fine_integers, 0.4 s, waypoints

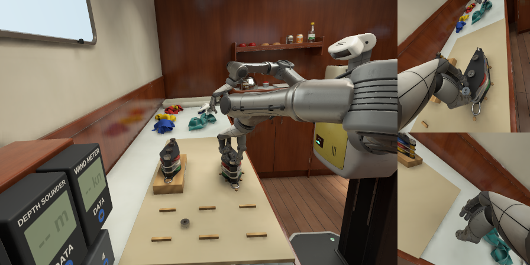R 501 -424 975, 0 0 -100, 100 0 0, 35, tips 14 25 134, 26 76 135, 7 76 135, -11 44 71. L 501 97 922, 0 0 -100, -63 78 0, 20, tips 15 -31 135, 26 -67 135, 7 -67 135, -11 -47 60. Base. Camera 593 818 1269, 3 -95 -32, -100 -1 -6
50114,-42383,97493,22183,22240,-24,3492,1431,2491,13449,2567,7618,13521,670,7587,13545,-1090,4369,7131,50072,9741,92160,10413,-29626,-19,2026,1523,-3061,13462,2558,-6686,13517,699,-6728,13494,-1069,-4695,6028,0,0,0

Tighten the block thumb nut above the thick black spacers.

50089,-42419,97511,22182,22240,-10,3540,1431,2468,13439,2566,7666,13537,679,7583,13584,-1093,4372,7095,50055,9721,92192,19890,-24305,12,3166,1431,-2490,13430,2569,-7573,13532,700,-7524,13509,-1069,-4495,6428,-4,-6,-3
